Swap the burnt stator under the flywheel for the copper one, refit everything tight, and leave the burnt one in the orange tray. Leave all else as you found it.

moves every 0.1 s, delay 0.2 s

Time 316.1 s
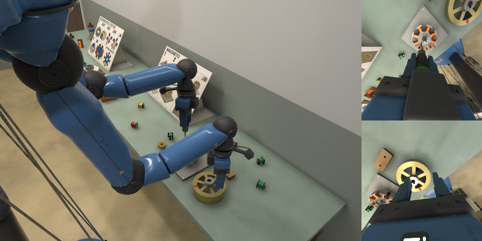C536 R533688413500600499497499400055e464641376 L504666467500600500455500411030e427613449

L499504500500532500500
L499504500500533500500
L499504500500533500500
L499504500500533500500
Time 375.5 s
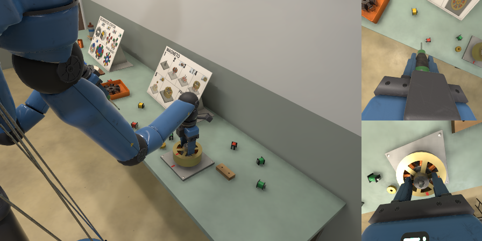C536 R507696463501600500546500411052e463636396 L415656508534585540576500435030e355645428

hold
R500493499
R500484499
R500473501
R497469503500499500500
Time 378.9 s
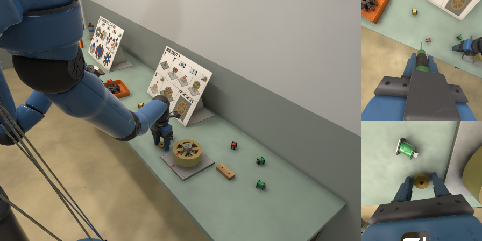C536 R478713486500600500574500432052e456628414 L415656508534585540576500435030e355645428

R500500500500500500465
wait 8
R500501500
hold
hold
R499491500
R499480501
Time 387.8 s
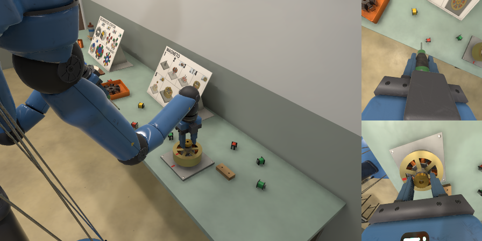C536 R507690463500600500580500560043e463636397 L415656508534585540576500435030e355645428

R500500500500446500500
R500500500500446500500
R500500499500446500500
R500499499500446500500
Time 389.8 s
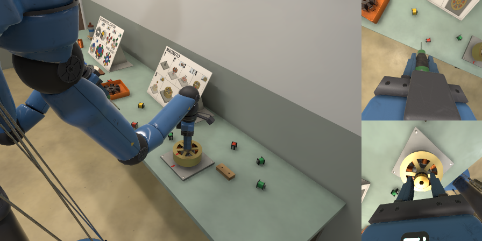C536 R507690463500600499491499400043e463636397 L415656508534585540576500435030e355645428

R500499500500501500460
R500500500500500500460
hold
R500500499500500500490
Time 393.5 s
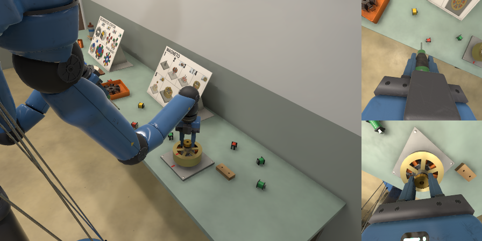C536 R507690464500600500597500478034e463636397 L415656509534585539576500435030e355645428

hold
hold
R500499500500496500500
R499499501500477500500
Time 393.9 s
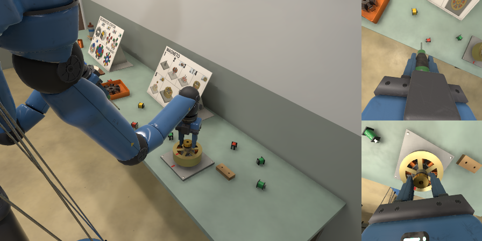C536 R508690463500600500595500468043e463636396 L416656508534585539576500435030e355645428

R499499501500457500500
R500500500500448500500
R500500499500446500500
R500500499500446500500
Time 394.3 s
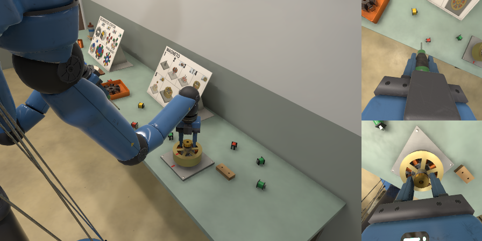C536 R507690463500600500600500502043e463636397 L415656508534585540576500435030e355645428

R500500500500446500500
R500499500500446500500
R500499500500446500500
R500500500500446500500
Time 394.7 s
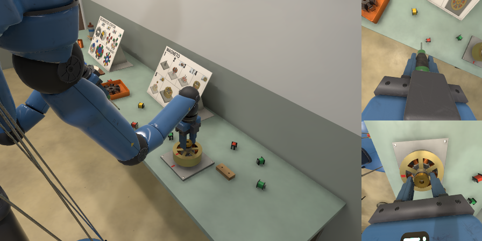C536 R507690463500600500566500575043e463636397 L415656508534585540576500435030e355645428

R500500500500446500500
R500499500500446500500
R500499500500446500500
R500500500500446500500
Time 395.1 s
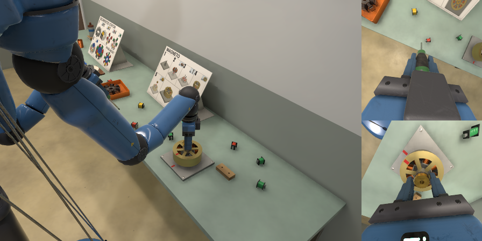C536 R507690464500600500490500599043e463636397 L415656509534585540576500435030e355645428

R499500500500446500500
R500500499500446500500
R500500499500446500500
R500500500500446500500
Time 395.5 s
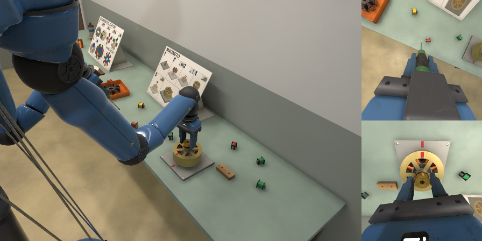C536 R507690464500600500420500560043e463636397 L415656508534585540576500435030e355645428

R500499500500446500500
R500499500500446500500
R500500500500446500500
R499500500500446500500
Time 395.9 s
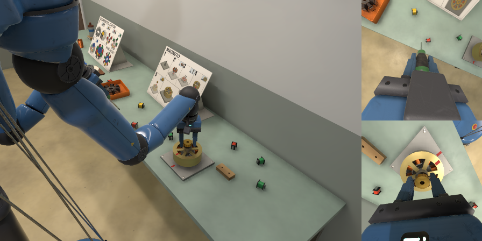C536 R507690463499600500402499482043e463636397 L415656508534585540576500435030e355645428

R499500500500446500500
R500500500500446500500
R500499500500450500500
R500499500500469500500
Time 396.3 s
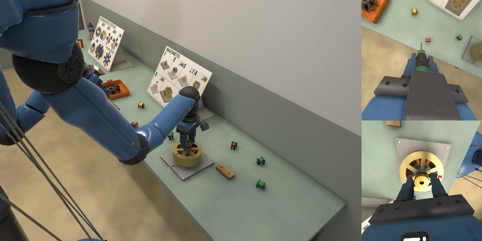C536 R507690463499600499447499415043e463635397 L415656508534585540576500435030e355645428

hold
hold
R500500499501500500460
R500500499501500500460
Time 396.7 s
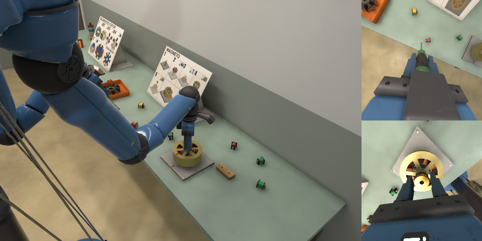C536 R507690463500600499493499400043e463635397 L415656508534585540576500435030e355645428

R500500500500500500460
hold
R500499500500500500465
hold
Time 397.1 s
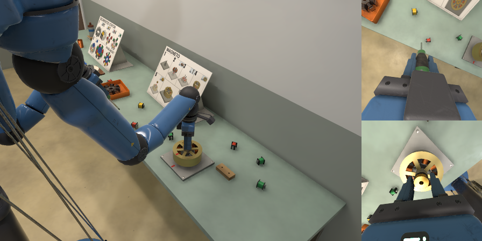C536 R507690463500600500493500400035e463636397 L415656508534585540576500435030e355645428

hold
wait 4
R500499499500523500500
R500500499500546500500
R500500499499554500500
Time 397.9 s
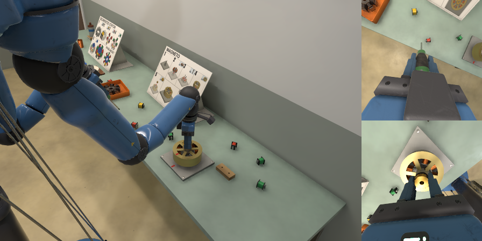C536 R507690463500600500493500400033e463636397 L415656509534585540576500435030e355645428

R500500499499554500500
R500500499500554500500
R500499500499554500500
R500500500499554500500
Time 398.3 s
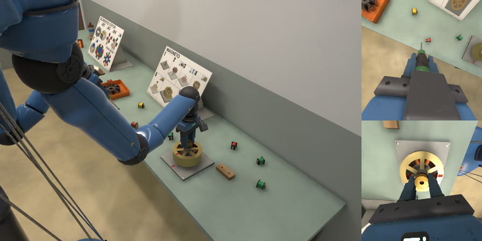C536 R507690463500600500426500432033e463636397 L415656508534585540576500435030e355645428

R500500500500554500500
R501500500500554500500
R501500500500554500500
R501500500500554500500
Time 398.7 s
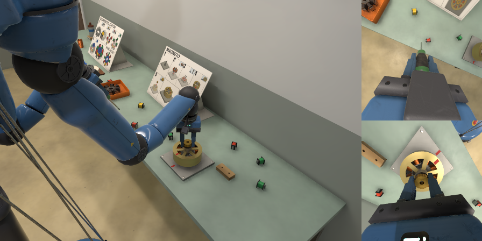C536 R506690463500600500400500508034e463636397 L415656508534585540576500435030e355645428

R501500500500554500500
R501500500500554500500
R501500500500554500500
R501500500500554500500
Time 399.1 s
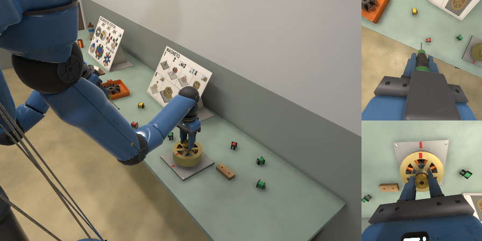C536 R506690464500600500438500579033e463636397 L415656508534585540576500435030e355645428

R501500499500555500500
R502500499500555500500
R502500499500554500500
R501500499500554500500
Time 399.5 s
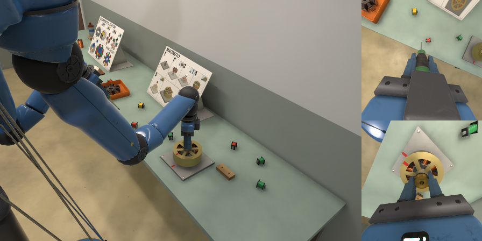C536 R507690464500600500517500599033e463636397 L415656509534585540576500435030e355645428

R501499499500554500500
R501499499500554500500
R501499498500554500500
R501499498500554500500
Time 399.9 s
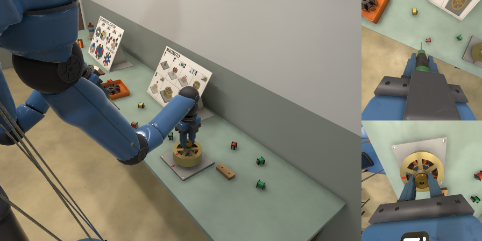C536 R507690464500600500584500555033e463636397 L415656509534585539576500435030e355645428

R501499498500551500514
R501499498500532500509
hold
hold
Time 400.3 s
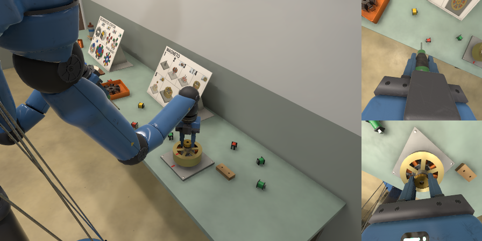C536 R507690464500600500597500478033e463636397 L415656509534586539576500435030e355645428

R499500500500496500500
R499500501500477500500
R500500501500456500500
R500500500500448500500
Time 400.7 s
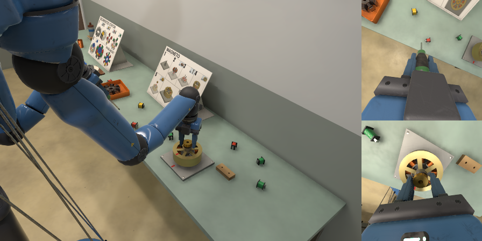C536 R508690463500600500596500470042e463636397 L416656508534585540576500435030e355645428

R500500499500446500500
R500500499500446500500
R500499500500446500500
R500499500500446500500
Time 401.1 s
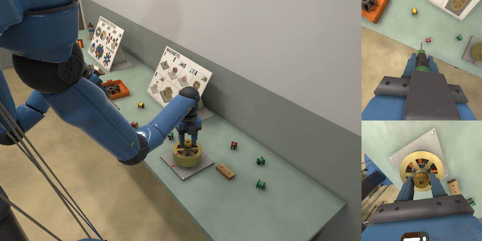C536 R507690463500600500591500542043e463636397 L415656509534585539576500435030e355645428

R500500500500446500500
R500500500500446500500
R500499500500446500500
R500499500500446500500
